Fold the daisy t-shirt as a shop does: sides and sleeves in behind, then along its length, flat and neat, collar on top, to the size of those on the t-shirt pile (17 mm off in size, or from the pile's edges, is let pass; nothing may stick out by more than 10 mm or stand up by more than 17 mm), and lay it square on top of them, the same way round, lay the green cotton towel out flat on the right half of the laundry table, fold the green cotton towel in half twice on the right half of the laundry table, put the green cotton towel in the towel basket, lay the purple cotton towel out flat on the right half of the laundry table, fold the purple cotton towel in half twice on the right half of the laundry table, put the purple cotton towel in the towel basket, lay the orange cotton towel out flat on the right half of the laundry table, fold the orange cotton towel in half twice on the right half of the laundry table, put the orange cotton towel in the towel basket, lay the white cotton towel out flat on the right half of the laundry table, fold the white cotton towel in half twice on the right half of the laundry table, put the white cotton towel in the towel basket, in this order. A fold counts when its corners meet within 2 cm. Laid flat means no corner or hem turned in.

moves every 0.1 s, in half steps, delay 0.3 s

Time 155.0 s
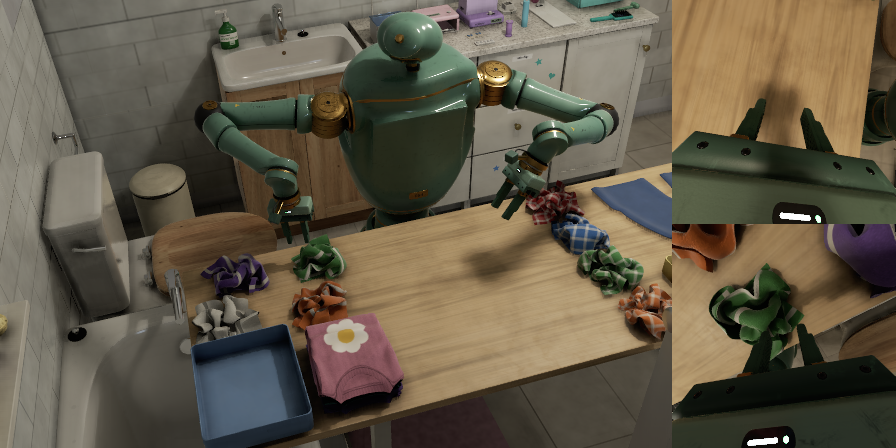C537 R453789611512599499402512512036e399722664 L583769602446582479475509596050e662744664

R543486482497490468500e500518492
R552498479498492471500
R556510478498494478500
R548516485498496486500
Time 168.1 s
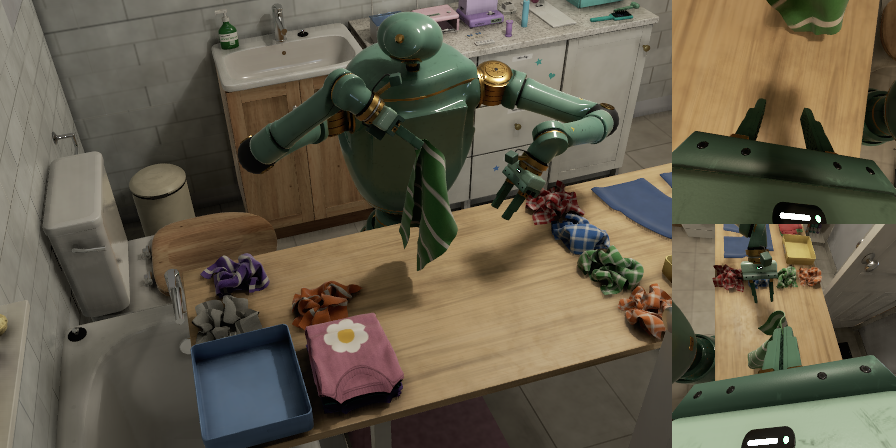C537 R531708589574567494523466409002e436716605 L583769602446582479475509596050e662744664

hold
hold
hold
hold
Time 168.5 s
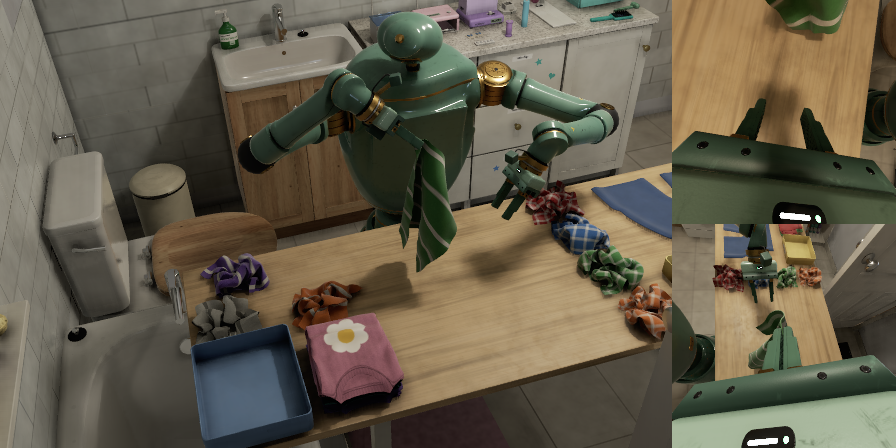C537 R531708589574567494523466409002e436716605 L583769602446582479475509596050e662744664

hold
hold
hold
hold
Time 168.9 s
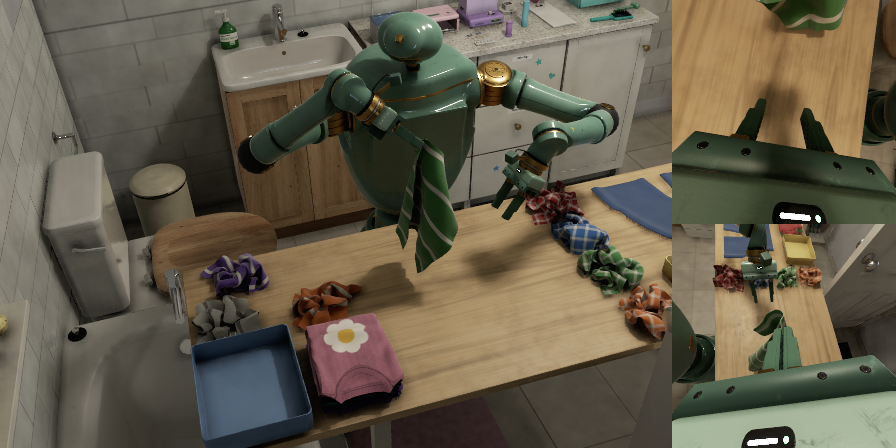C537 R531708589574567494523466409002e436716605 L583769602446582479475509596050e662744664

hold
hold
hold
hold
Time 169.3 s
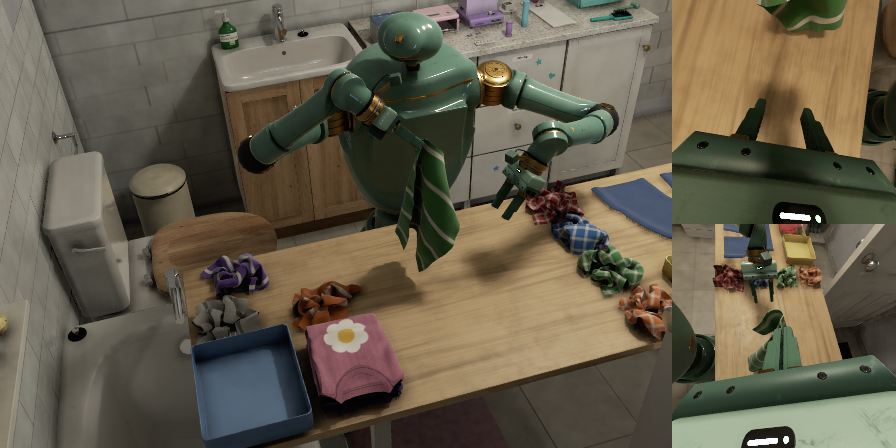C537 R531708589574567494523466409002e436716605 L583769602446582479475509596050e662744664

hold
hold
hold
hold
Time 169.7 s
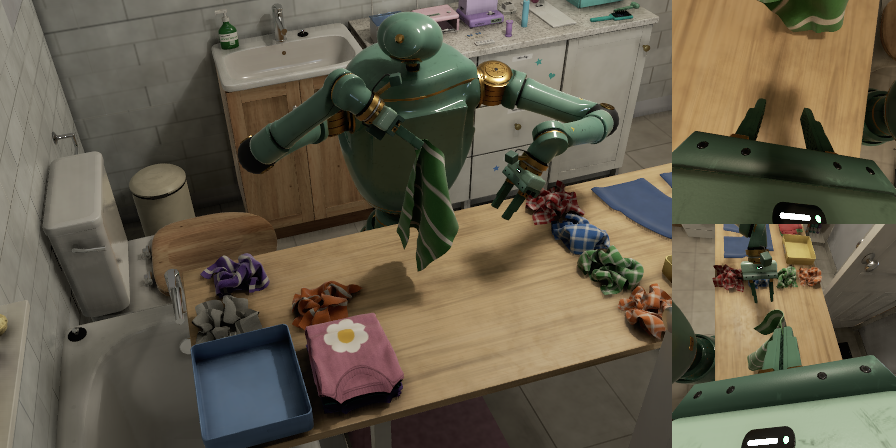C537 R531708589574567494523466409002e436716605 L583769602446582479475509596050e662744664

hold
hold
hold
hold
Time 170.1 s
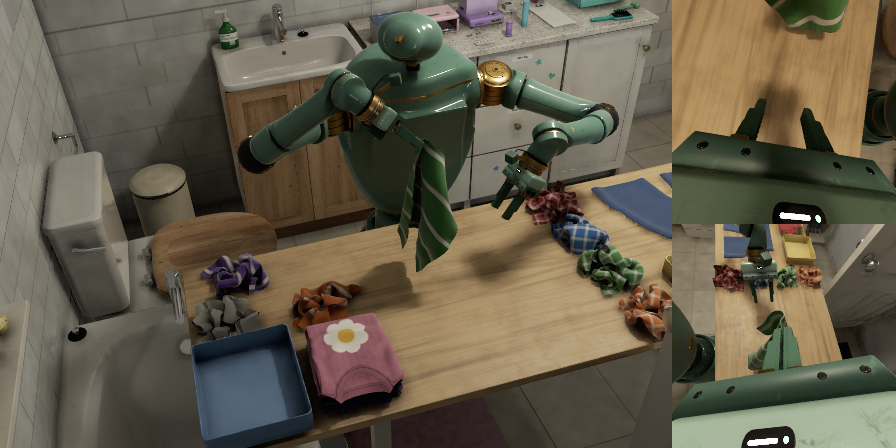C537 R531708589574567494523466409002e436716605 L583769602446582479475509596050e662744664

L489492505498498507495
L478484510496494514500
L471476514491490521500
L466470518487486527500
L464468518487486529500
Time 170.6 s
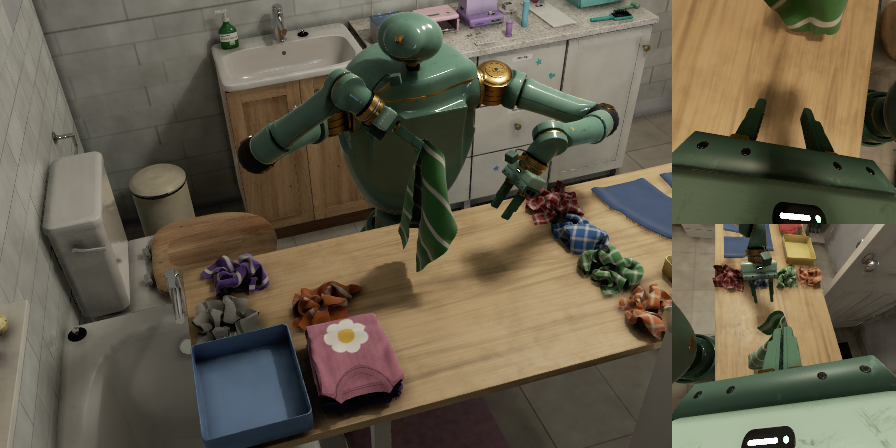C537 R531708589574567494523466409002e436716605 L582769603445580478474509596044e662744664

L466468518487486529500
L466472514487486529500
L468476511486486531500
L468480511486488531500
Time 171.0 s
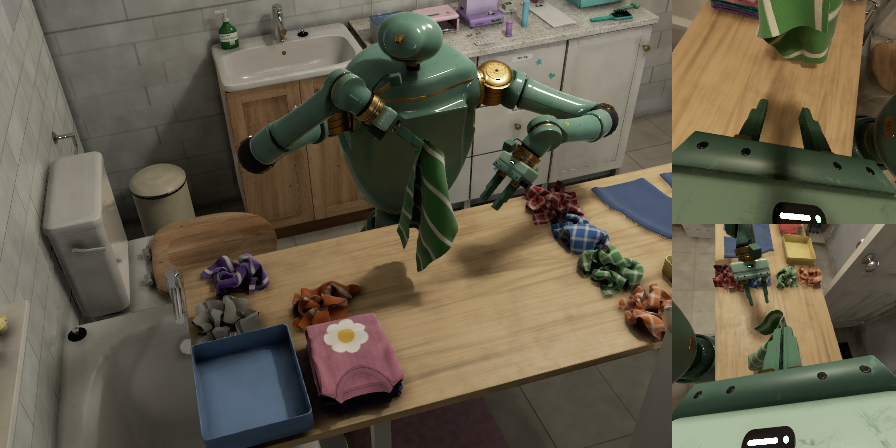C537 R532708589574567494523466409002e436716605 L576763606434568467464511593045e664747670

L472484510487488529500
L475488507487486529500
L474490505488486530500
L473492501485486529500
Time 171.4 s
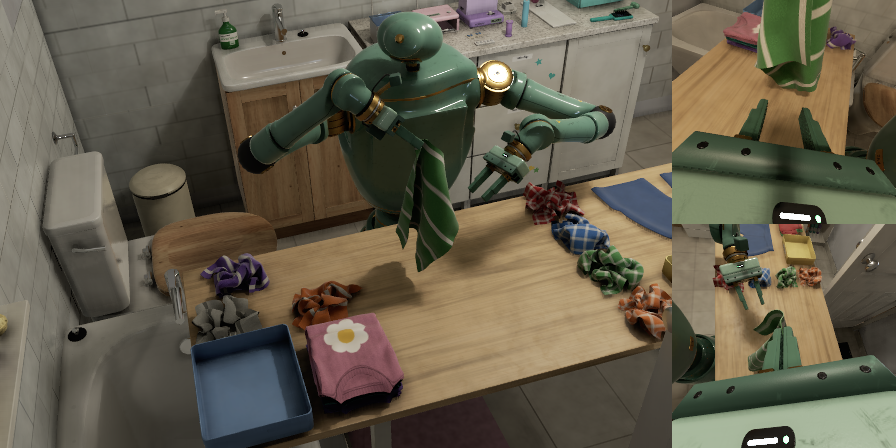C537 R531708589574567494523466409002e436716605 L568758609426549454452510587045e664753676

L472494495485486529500
L470494490487486529500
L471494487487486529500
L482496488489488522500
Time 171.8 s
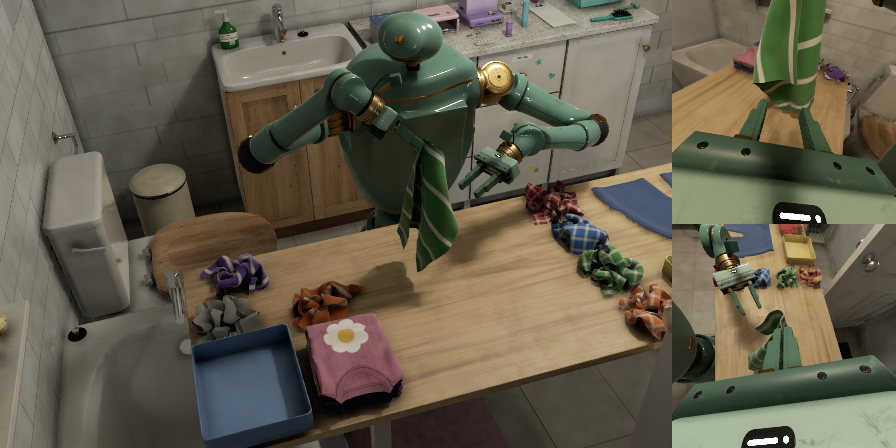C537 R532708589574567494523466409002e436716605 L563756609423528443442506581045e662763681

L492498492492492517500
hold
hold
hold
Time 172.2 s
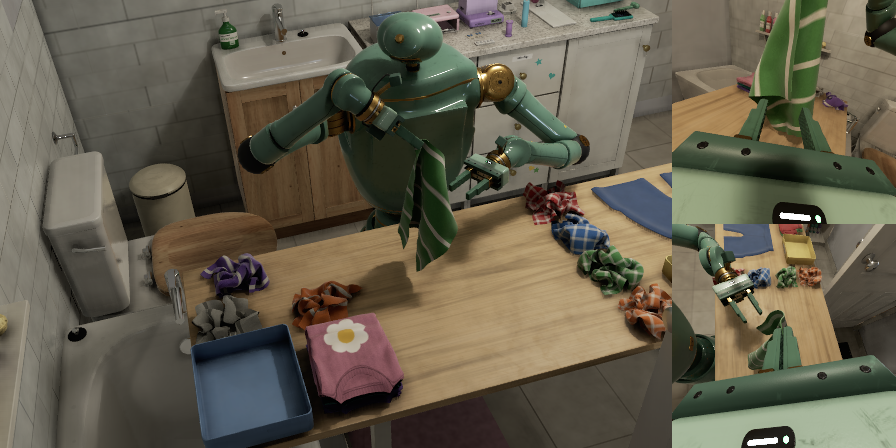C537 R531708589574567494523466409002e436716605 L557755607425507434434501575045e652779684

hold
hold
hold
hold
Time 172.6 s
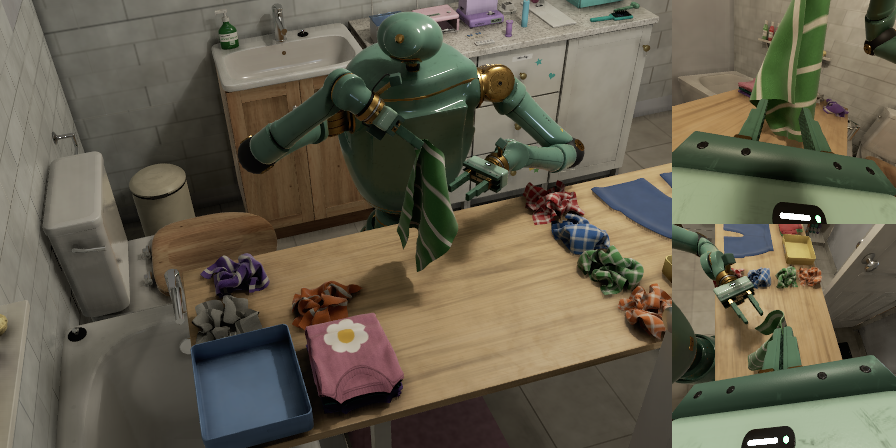C537 R531708589574567494523466409002e436716605 L557755606426503433433500574045e650782685

hold
hold
L494498502500500500507
L490498501
L484498500
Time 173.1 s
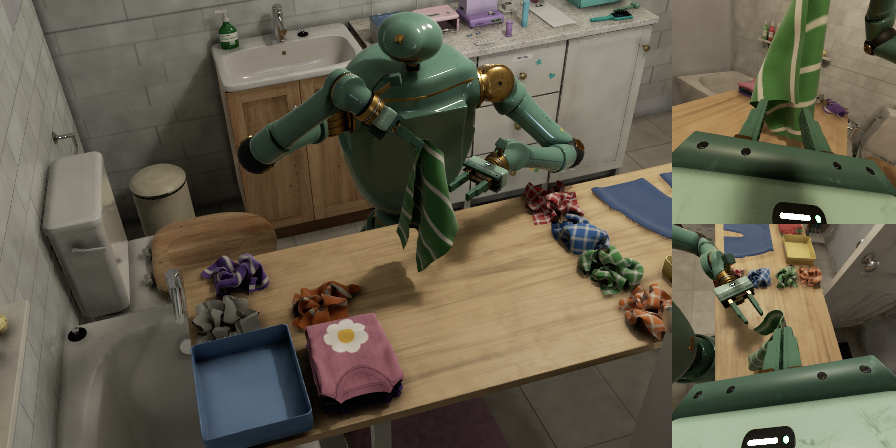C537 R531708589574567494523466409002e436716605 L557755606426503433433500574045e650782685

L479498498
L473498493
L471498485
L471498477
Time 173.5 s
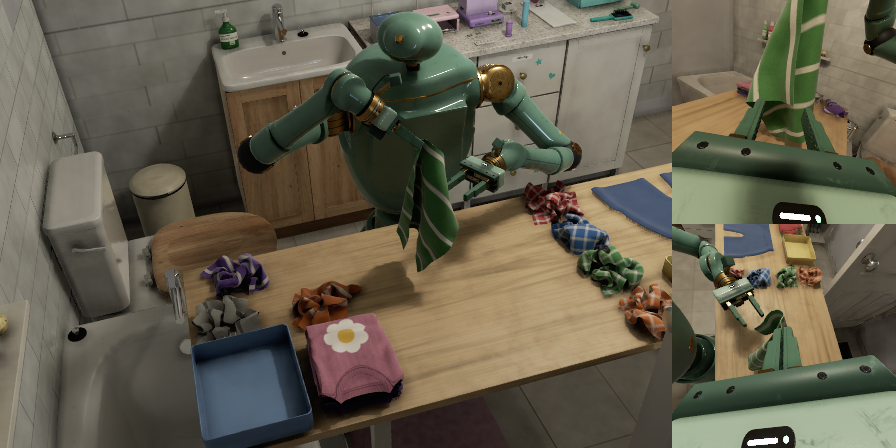C537 R531708589574567494523466409002e436716605 L555755606426503433433500574052e648783684

L472500475
L475500478
L484500486
L492502494
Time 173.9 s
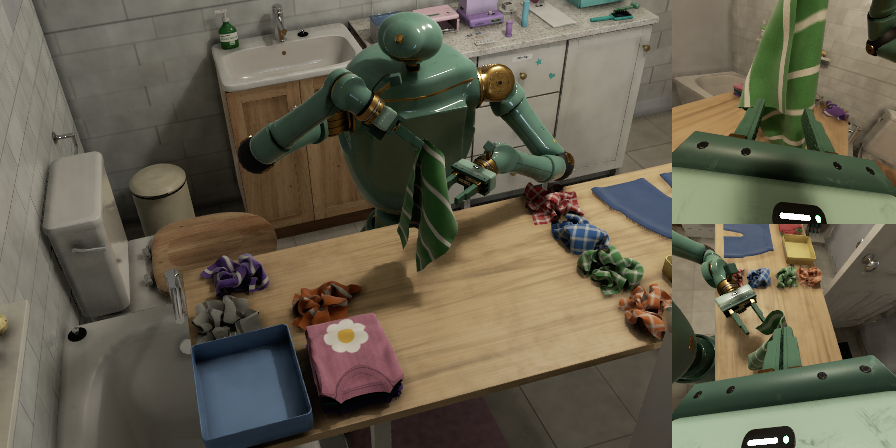C537 R531708589574567494523466409002e436716605 L548755602426503433433500574052e641787678

L498500499
hold
hold
hold
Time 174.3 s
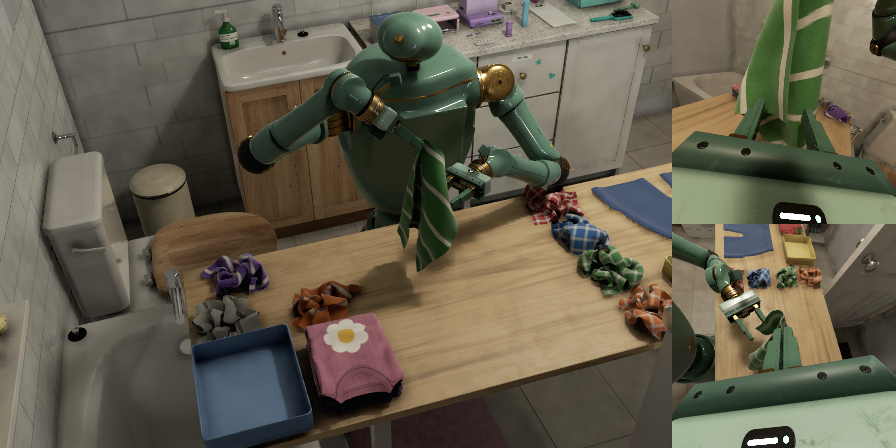C537 R531708589574567494523466409002e436716605 L545755600426503433433500574052e637789673

hold
L502498499500498500493
hold
L502500499500500500493
hold
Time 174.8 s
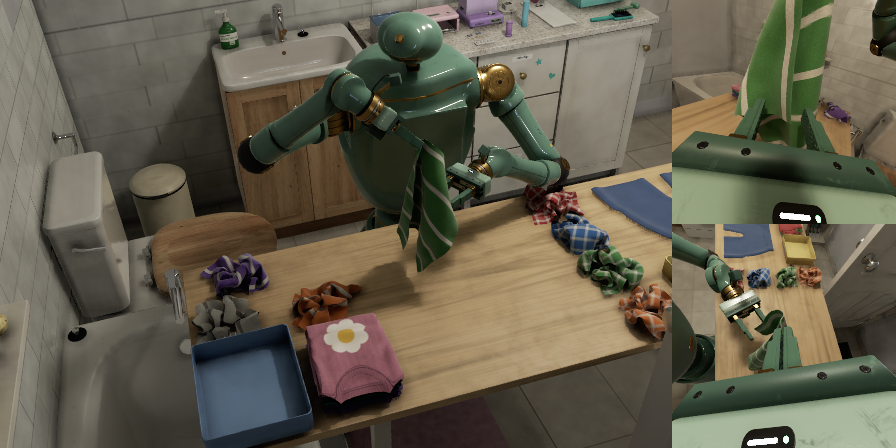C537 R531708589574567494523466409002e436716605 L545755600426503433433500574052e637789673

L502500499500500500493
hold
L501500498500500500493
L501498498
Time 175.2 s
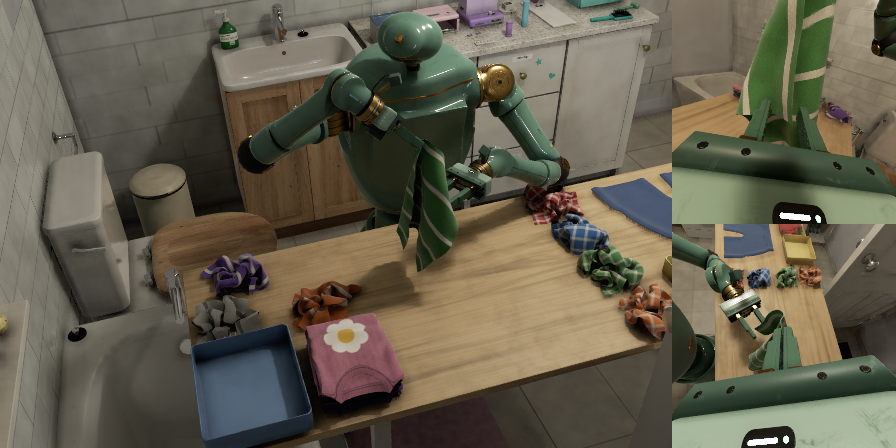C537 R531708589574567494523466409002e436716605 L546755599426504432432500574038e637789674

L502498499500500500493
hold
L501500502500500500493
hold
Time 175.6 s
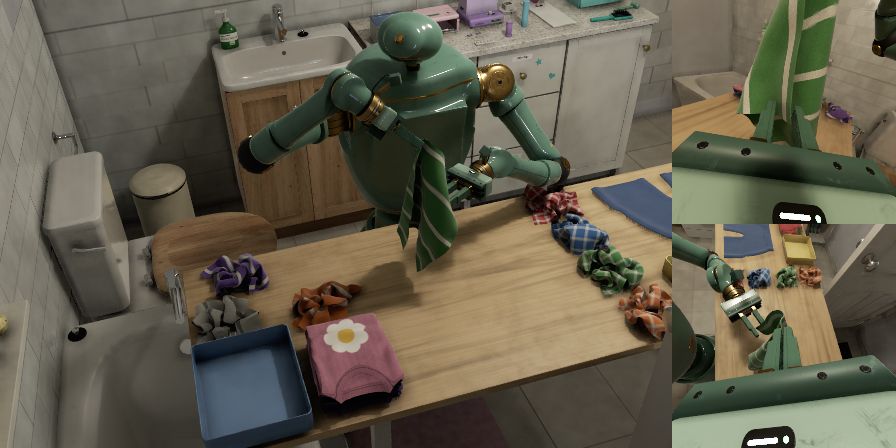C537 R531708589574567494523466409002e436716605 L546755599426504432432499574024e637788673

L498498501500500500497
L498498501
L500500500500500500497
L501500502
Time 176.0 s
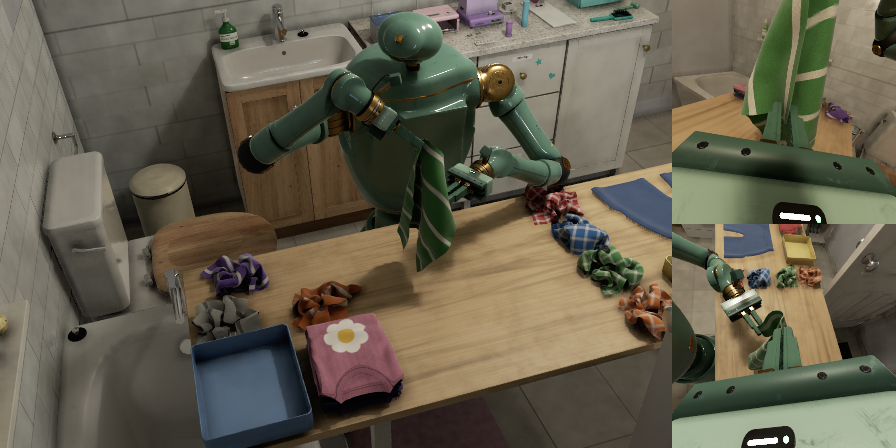C537 R531708589574567494523466409002e436716605 L546755599426504432432499574009e638788673

hold
hold
hold
L500498500
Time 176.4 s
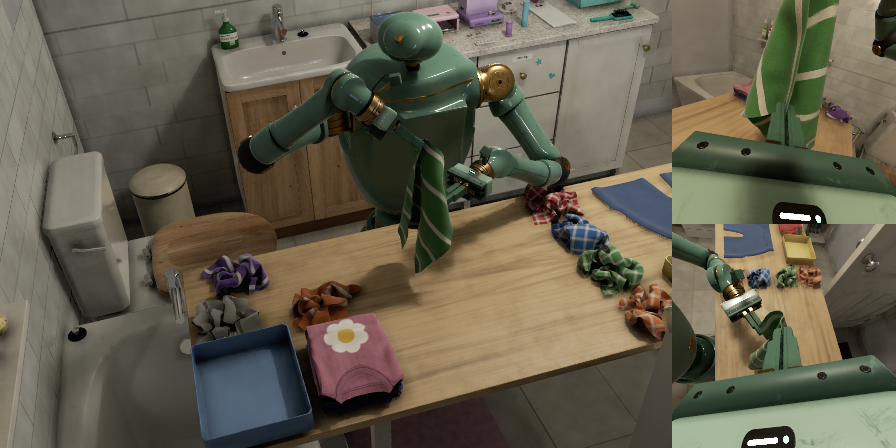C537 R531708589574567494523466409002e436716605 L546755599426504432432499574002e637788673

R499498498 L509490502502504493500
R499498496498498499500 L517484501504506486500
R502500491 L526478495507510481500
R503502487498500499500 L532474489508512477500
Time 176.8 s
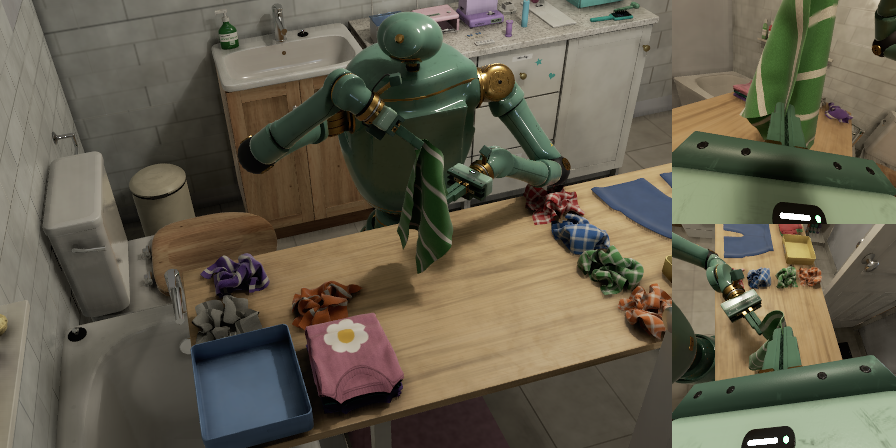C537 R531708589574567494523466409002e436716605 L546755599426504432432499574002e637788673

R503502481496500499500 L537470485510512476500e555406466
R503504481 L538470487510510476500
R503504481496500499500 L537468485508508475500
R504504476496502499500 L538470481505508474500
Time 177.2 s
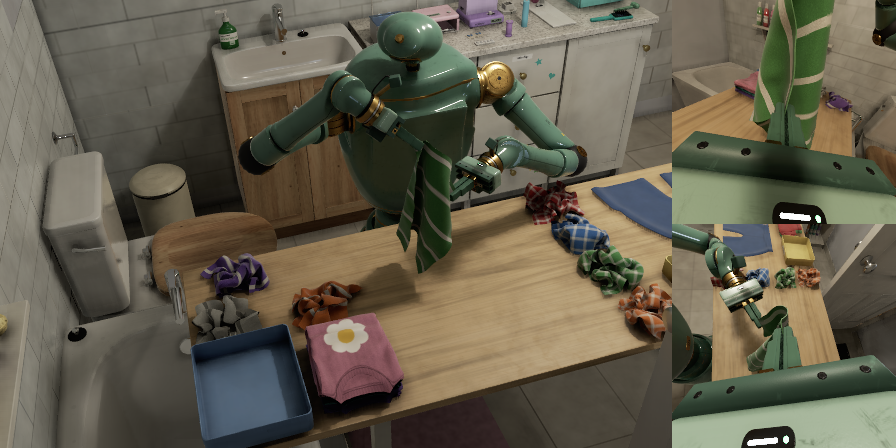C537 R532708587575566494524464410002e436717605 L551751597424516438437504578002e648774666

R508506471496502499500 L541470476502508470500
R512510468494500500500 L542468472500508469500
R513512463494500500500 L545468467500506469500
R511512459494502502500 L544468465500506469500
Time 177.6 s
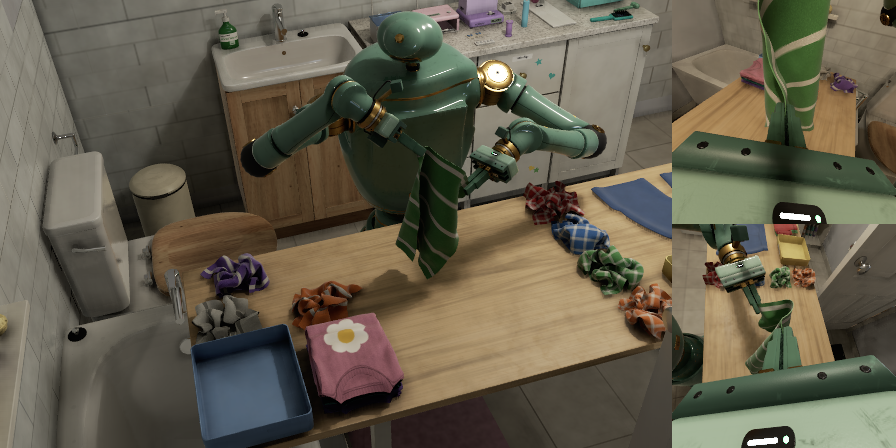C537 R532709582575566492523462411002e437718604 L559745594424534444444511582002e656756661

R511512457494502502500 L542468463500506469500
R512512455494502500500 L541470461500506471500
R512512455494502500500 L538474458500506471500
R512512453494502500500 L538474456500504469500
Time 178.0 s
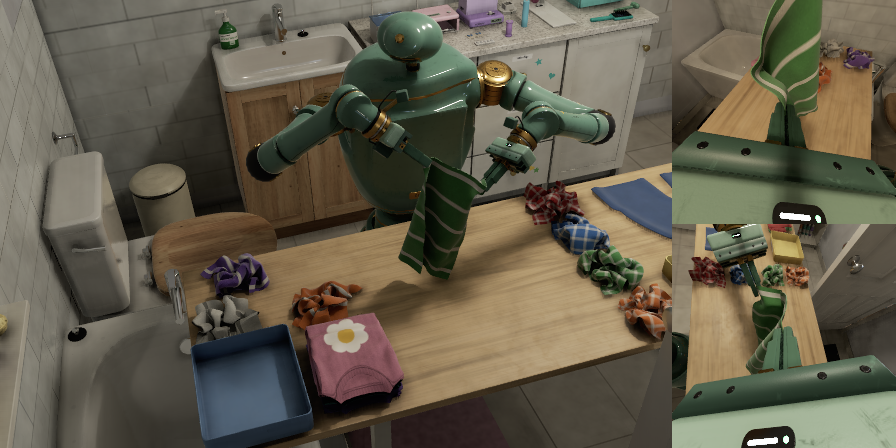C537 R535711574575566489523459412002e441720602 L569738586431550448452523585002e657743656

R512512455492502500500 L536476457498500471500
R512512455492502500500 L533478455495498474500
R513512457492502500500 L533482453495498476500
R513512457494502502500 L533484453494498477500
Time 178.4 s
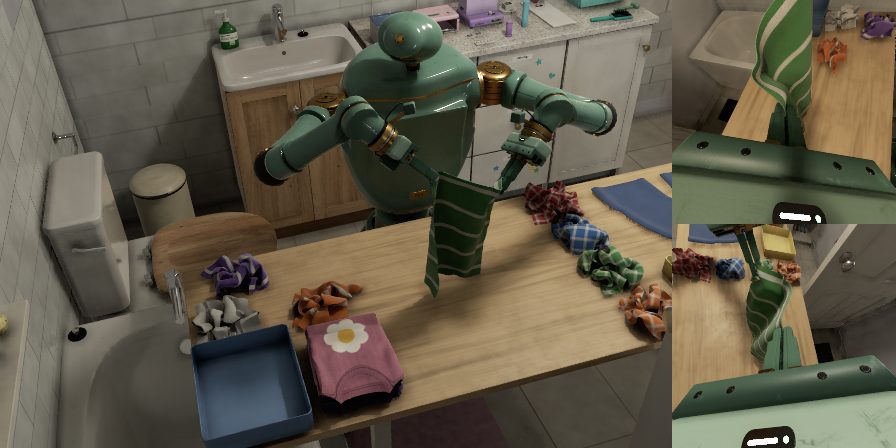C537 R538714564574565486523455413002e446722599 L577732577441564451462532587002e653732650

R514512454494502502500 L531486454494498479500
R514512454494502500500 L527488455494496479500
R514512453494502500500 L524486454494496479500
R512512453494502500500 L522486452494496479500
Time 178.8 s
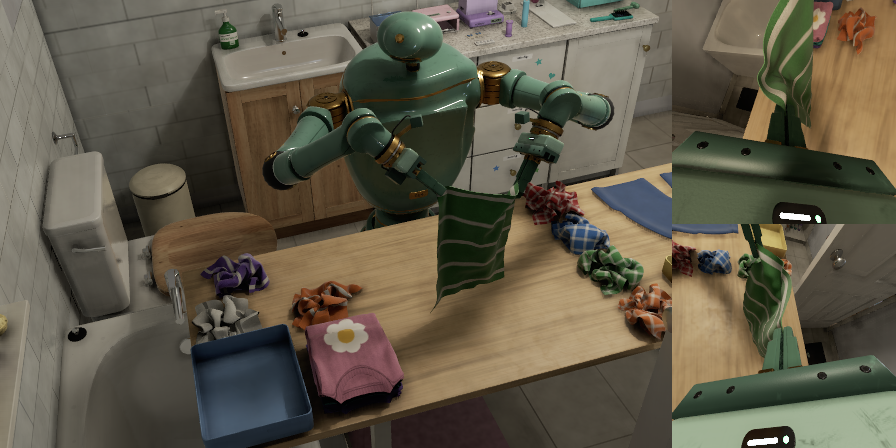C537 R540717554574565482522452415002e451724597 L584728567454572448468541586002e649725645

R514512453492502500500 L521486450495498481500
R514512453 L518488453495498481500
R510510462494502502500 L514490461494498485500
R507506473 L509494473495498489500
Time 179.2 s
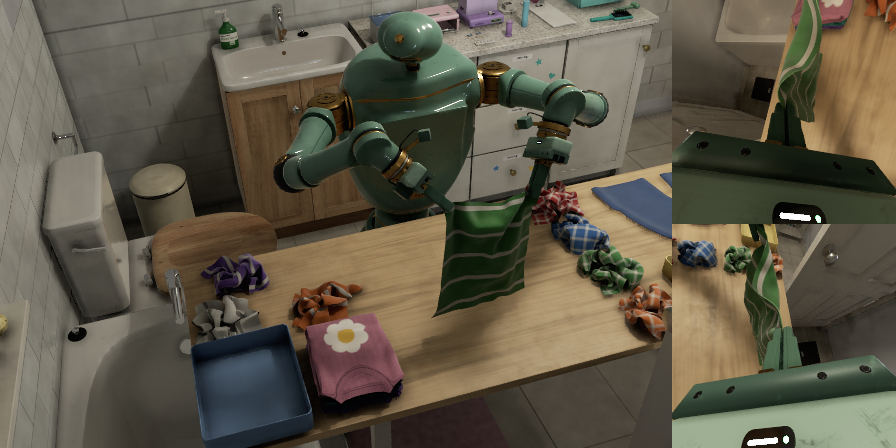C537 R543720544573565479522449417002e457725595 L590726557466576445474548583002e642720640

R503500487 L504498486
hold
hold
hold
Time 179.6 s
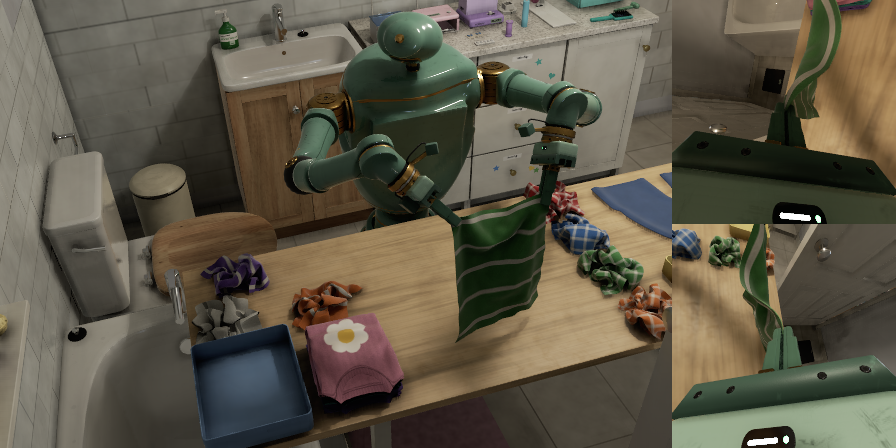C537 R545723535572565476522446419002e463725594 L593724548475578443479553582002e636717636

hold
hold
hold
hold
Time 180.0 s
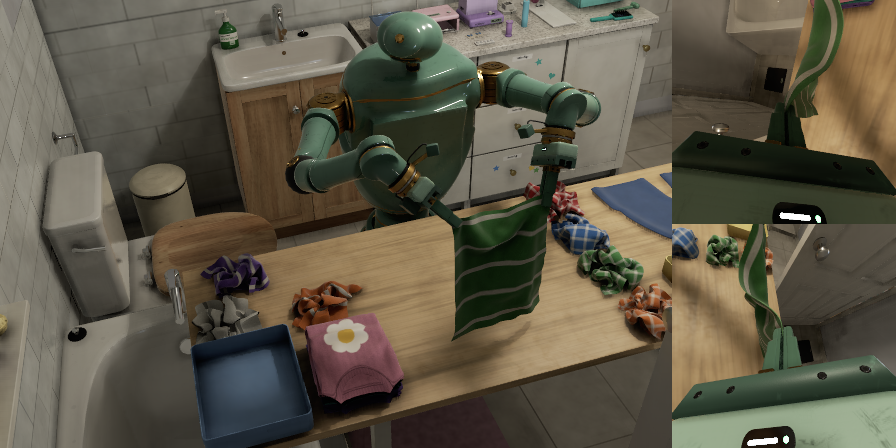C537 R545723535572565476521446419002e464725594 L593724548476578442479554581002e636717636

hold
hold
hold
hold
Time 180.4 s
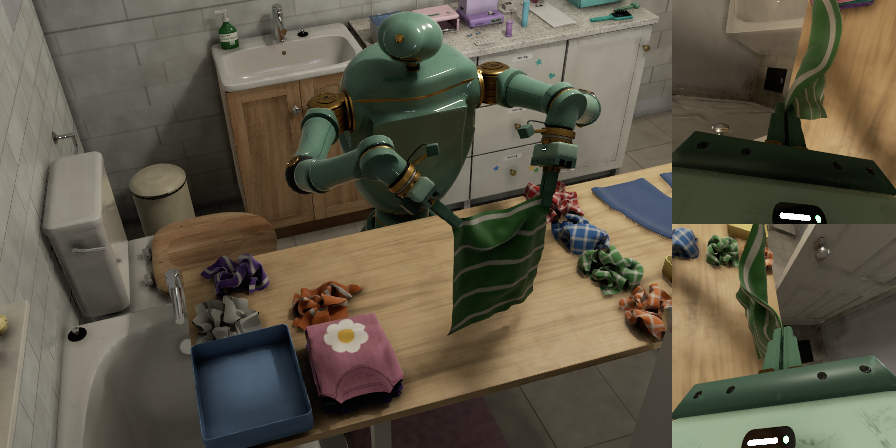C537 R545723535572565476521446419002e464725594 L593724548476578442479554581002e636717636

hold
hold
hold
hold
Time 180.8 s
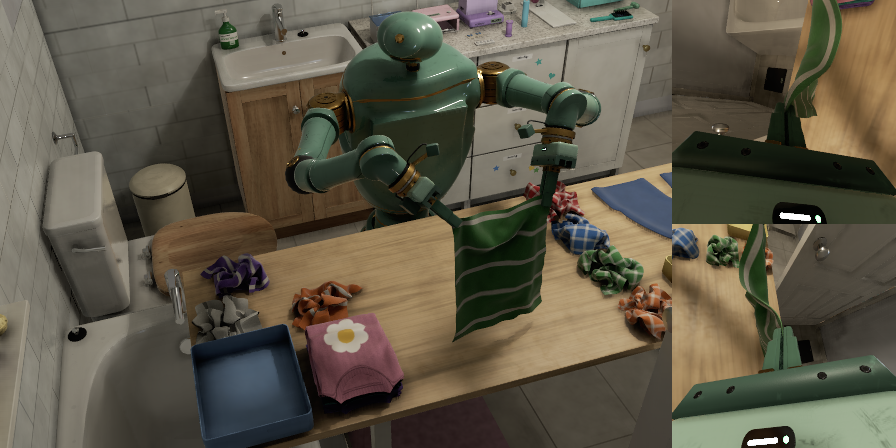C537 R545723535572565476521446419002e464725594 L593724548476578442479554581002e636717636

hold
hold
hold
hold
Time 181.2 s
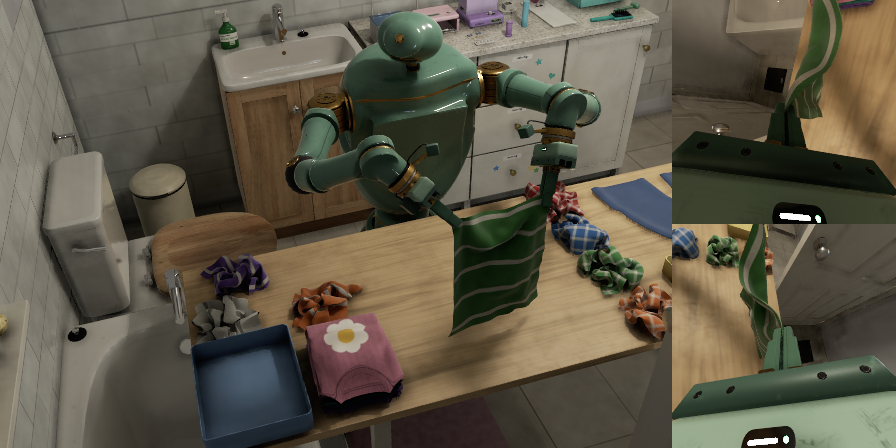C537 R545723535572565476521446419002e464725594 L593724548476578442479554581002e636717636

hold
hold
hold
hold
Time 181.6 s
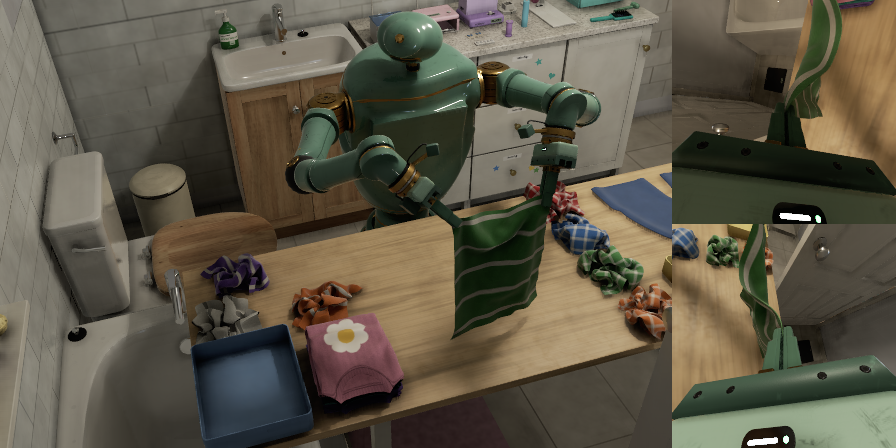C537 R545723535572565476521446419002e464725594 L593724548476578442479554581002e636717636

hold
hold
hold
hold
